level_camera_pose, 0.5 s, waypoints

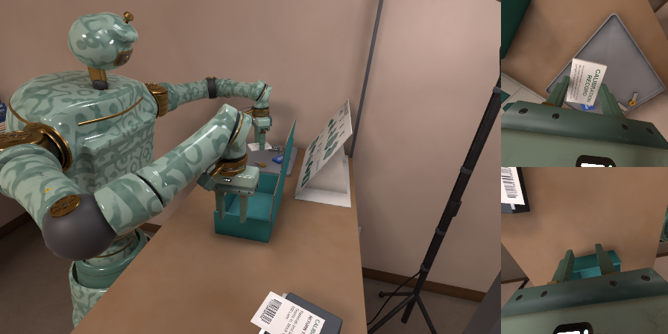R -39 397 509, 0 100 1, -96 0 26, 40. L 39 453 1042, 0 100 1, -26 -1 97, 55. Base. Camera 565, 0 47 88, 100 0 0
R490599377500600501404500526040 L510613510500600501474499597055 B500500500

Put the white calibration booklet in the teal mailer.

L507611461500600500502500600040
